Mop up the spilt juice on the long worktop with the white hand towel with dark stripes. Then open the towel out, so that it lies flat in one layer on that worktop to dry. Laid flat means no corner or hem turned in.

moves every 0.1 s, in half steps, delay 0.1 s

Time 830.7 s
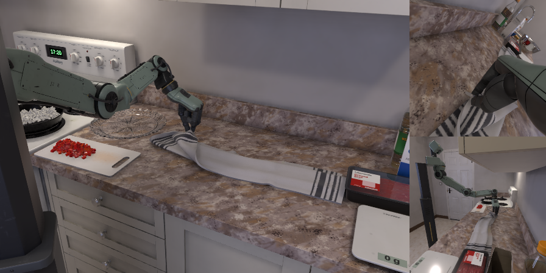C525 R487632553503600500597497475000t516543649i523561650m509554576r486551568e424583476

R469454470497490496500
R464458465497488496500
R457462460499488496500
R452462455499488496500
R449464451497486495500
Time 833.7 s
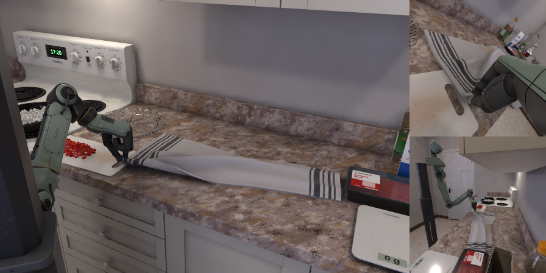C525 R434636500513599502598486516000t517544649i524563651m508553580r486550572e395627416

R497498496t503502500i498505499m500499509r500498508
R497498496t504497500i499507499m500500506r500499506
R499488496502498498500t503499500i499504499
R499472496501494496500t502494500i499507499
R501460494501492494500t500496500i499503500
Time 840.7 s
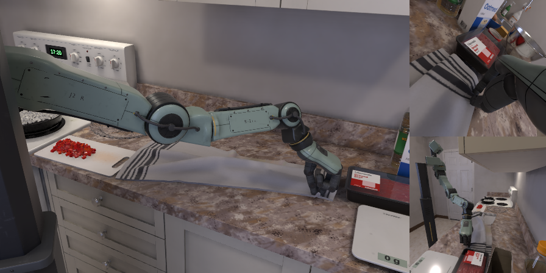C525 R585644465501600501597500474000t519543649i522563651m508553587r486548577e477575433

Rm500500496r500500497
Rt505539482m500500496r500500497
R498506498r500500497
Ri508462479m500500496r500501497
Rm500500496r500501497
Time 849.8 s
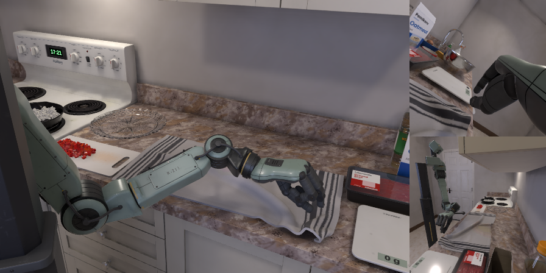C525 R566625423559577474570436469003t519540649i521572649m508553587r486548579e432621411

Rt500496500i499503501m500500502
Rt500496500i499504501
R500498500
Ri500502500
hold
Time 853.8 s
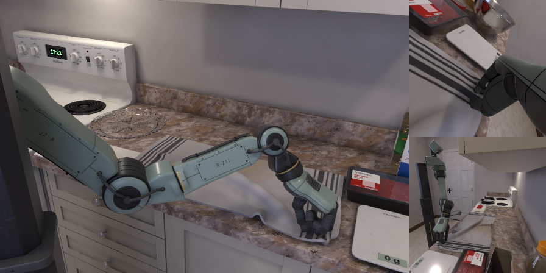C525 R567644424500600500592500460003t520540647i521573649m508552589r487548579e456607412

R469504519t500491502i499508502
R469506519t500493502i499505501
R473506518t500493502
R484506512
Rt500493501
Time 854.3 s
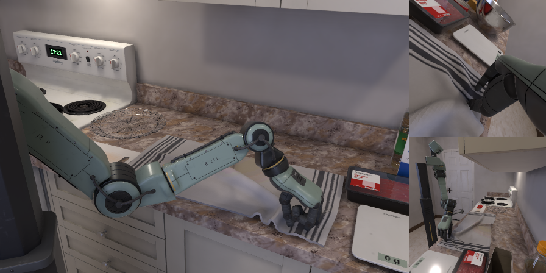C525 R560644429501600500592499460010t520536649i520578650m508552590r487548580e451610413

hold
Rt500492501
R498506500
R509506496
R521506492
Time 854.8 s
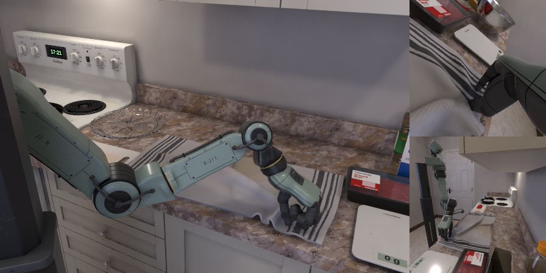C525 R561644429500600500592499460011t520535649i520578650m508552590r487548580e452610413

R528508488t500494501
R532508485t500497500
R530508486t500499500
R526504488t500501500
R514488497499498496500t500502500i499505501
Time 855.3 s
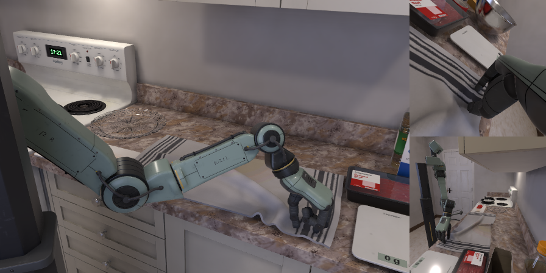C525 R568644425500600500592500460017t519529649i520578650m508552590r487548580e458605412

R502470508499496494500t500502500
R494456520498494492500t501503499i500501500
R488450531496492493500t500501499i500499499
R483464553497488496500
R481480576500484500500t500499500
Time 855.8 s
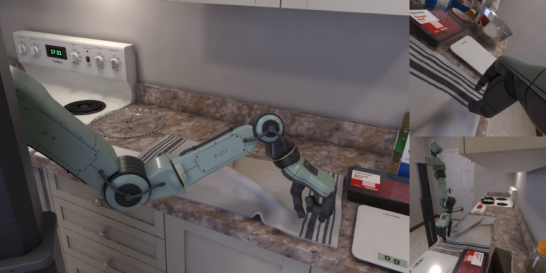C525 R568634430505600498594494465015t519532649i520581650m508552590r487548580e456606415

R476490597500482502500t500497500i499503500
R470496611500480502500t500498500i500502500
R465498616500480500500t500495500i499505500
R465496616500480500500t500499500i500501500
R467496615500478502500t500496500i499504500
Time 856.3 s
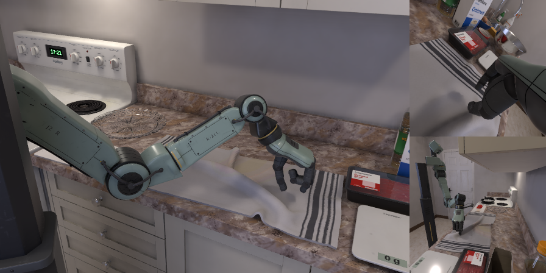C525 R560633459505600499598495483021t519528649i520584650m508552590r487548580e454604426

R469498615502478502500t501499500i500501500
R469498615502480502500t500496500i499505500
R469500613502480502500t500499500i500501500
R472502600502482500500t500496500i500504500
R476508581500484500500t500499500i500501500
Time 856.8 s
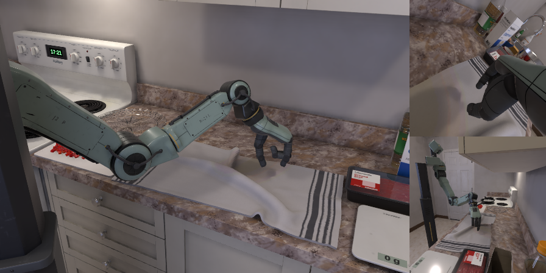C525 R552632491504600500600496502026t519525649i520587650m508552590r487548580e453599439

R485516556500488502500t500496500i500504500
R491528535503494504500t500493500i500506500
R498536519503498504500i500507500
R501540512500498502500
R500538508500498502500
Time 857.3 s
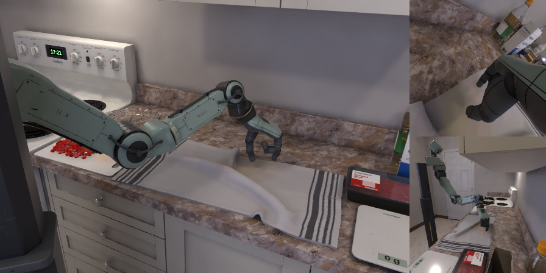C525 R550639503501600500600499510037t519518649i520595650m508552590r487548580e453596443

R500534508
R508518511500502502500
R515506515500504500500
R521506520500506500500
R521506522500506500500t502501500
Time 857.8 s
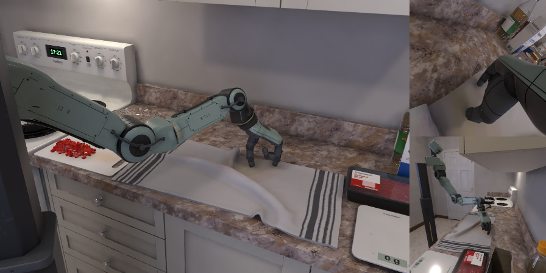C525 R552644507500600500600500509040t518515648i520595650m508552590r487548580e456591446

R521506520500506500500i500501500
R515504515500506500500t503502501
R506488509502504498500
R495470505501502496500t502503500
R486456503501500494500t500501500
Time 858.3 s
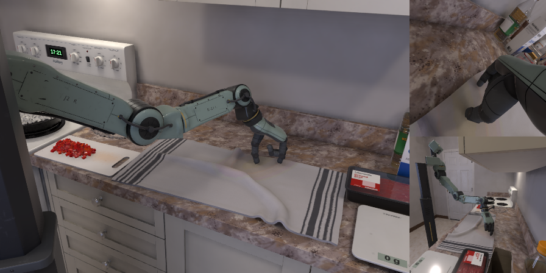C525 R555642511501600500600499504038t520517649i519596650m508552590r487548580e458586450

R477448505501500494500
R459458511499500496500t499499500
R443470518
R422486527498502500500
R405494534
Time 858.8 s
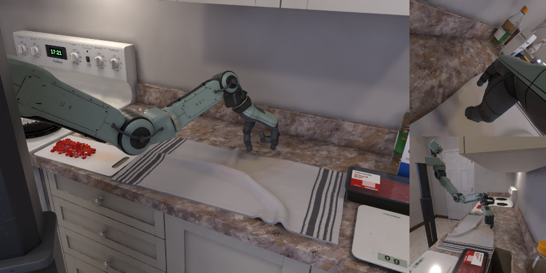C525 R545632514505600501600495504038t520517649i520596650m508552590r487548580e449594450

R397498536500502502500
R397498536
R397500536498502502500
R399500536
R405498534498502502500
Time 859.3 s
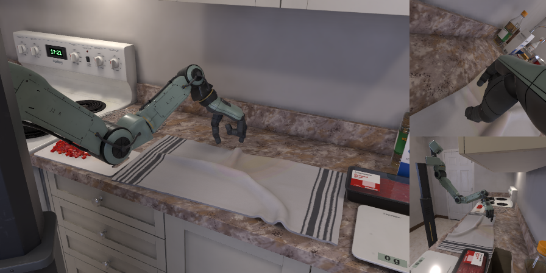C525 R517631525505600501600495502038t520517649i520596650m508552590r487548580e434602453

R412500531
R433498522498502502500
R454500516
R479500508
hold
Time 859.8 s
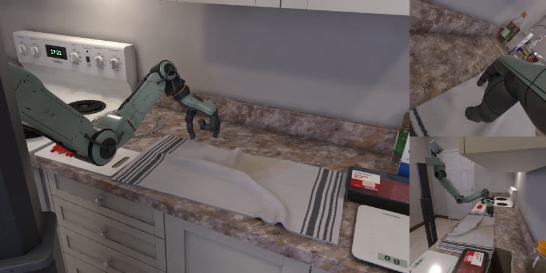C525 R499631531504600500600496500038t520517649i520596650m508552590r487548580e427603456

R500500500
hold
R496500501
R487506507
R474512514500500502500
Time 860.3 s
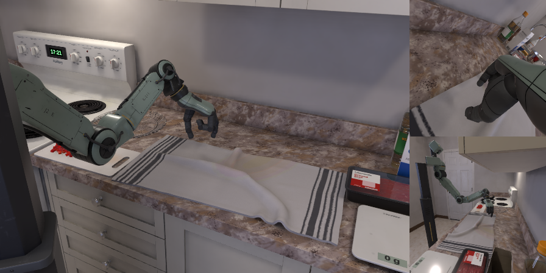C525 R498631532504600500600496500038t520517649i520596650m508552590r487548580e426603456

R460520523
R450524527500500502500
R454526524
R465528518498500502500
R480530510
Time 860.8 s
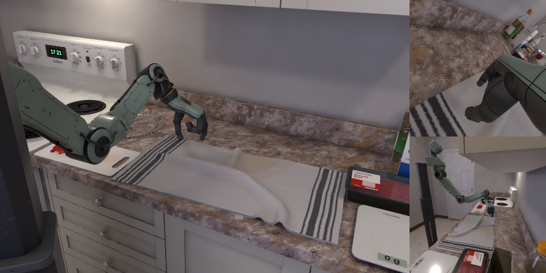C525 R487637538502600500600498500038t520517649i520596650m508552590r487548580e421604458

R491530506500500502500
R495530503501500504500
R495526503
R491516506
R488506509500496500500
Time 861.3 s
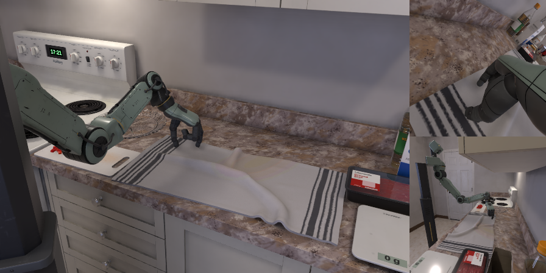C525 R484644540500600500600500500038t519517649i519596650m508552590r487548580e421604458

R488506513500494500500i500499500
R489506517500496500500
R492506518500496500500t501498500
R493504516500494500500
R493488506500494498500
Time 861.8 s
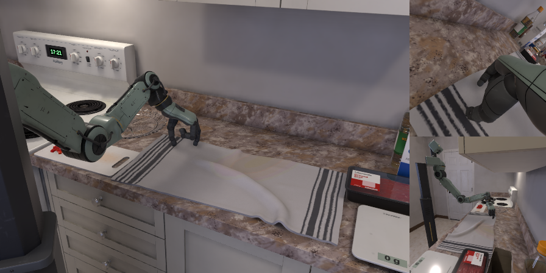C525 R482644543500600500600500505038t518517649i519596650m508552590r487548580e420603460

R494470493501494496500t502499500i501498500
R493454485501492494500i501499500
R489448478501490494500t500502500i500498500
R482456463501486496500t500503500i500497500m500500499
R472470445500480498500t500510499i501491499m500500497r500500498
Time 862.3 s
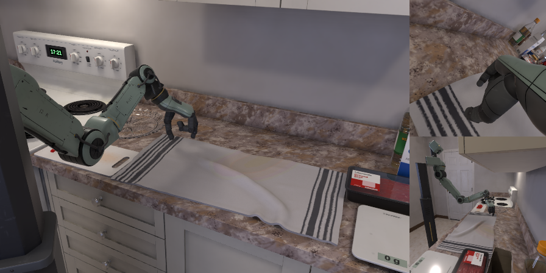C525 R480634540505600501599495513038t520517649i520594650m508552590r487548580e417608454

R463482430498476500500t500502500i500498500m500500499r500501500
R456490419498474502500t500504500i500496500r500501500
R451492414498472502500t499498500i499501500m500500502r500500501
R450492410498472502500t499503500i499498500
R453494414498474502500t500502500i500498500
